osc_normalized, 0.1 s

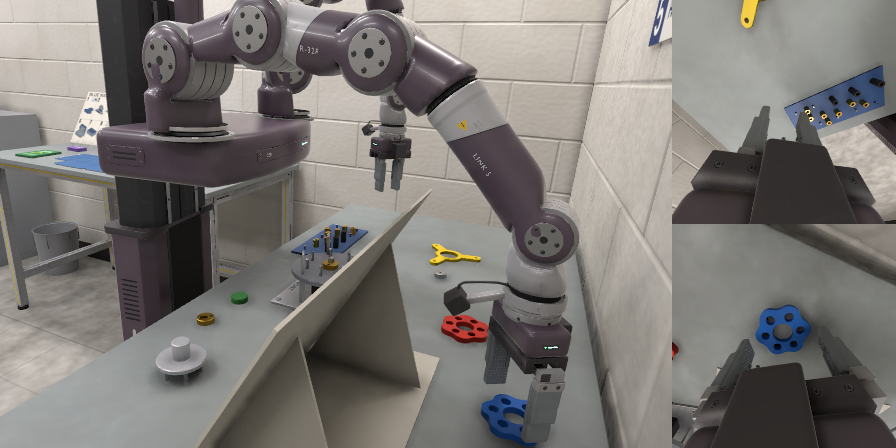R 574 -294 33, 0 0 -100, 39 -92 0, 94. L 288 325 146, -1 0 -100, -70 -72 1, 40. Base. Camera 482 -817 409, -26 91 -31, 96 29 4

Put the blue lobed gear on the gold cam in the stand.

[-0.001, 0.000, -0.042, 0.000, 0.000, 0.000, -1.00, 0.000, 0.000, 0.000, 0.000, 0.000, 0.000, 0.16, 0.000, 0.000, 0.000]
